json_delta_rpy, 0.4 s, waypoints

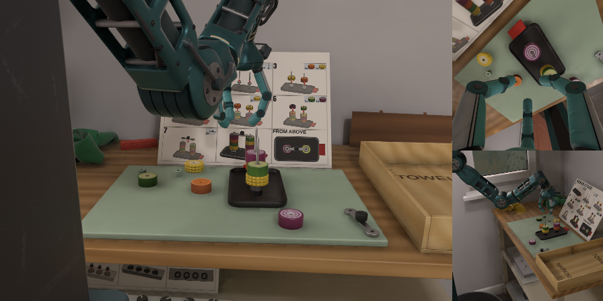R 575 -163 159, 0 0 -100, -93 -36 0, 49, tips 0 -33 152, 28 16 152, -28 16 153. Camera -232 -166 331, 96 3 -28, 3 -100 0

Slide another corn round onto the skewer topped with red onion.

{"arm": {"position": {"x": 51.2, "y": 44.4, "z": -13.4}, "rotation": {"roll": -0.2, "pitch": 0.0, "yaw": -4.5}, "thumb": {"thumb_x": 0.0, "thumb_y": -0.1, "thumb_z": 0.0}, "index": {"index_x": -0.2, "index_y": -0.4, "index_z": -0.1}, "middle": {"middle_x": 0.4, "middle_y": -0.5, "middle_z": -0.1}}}
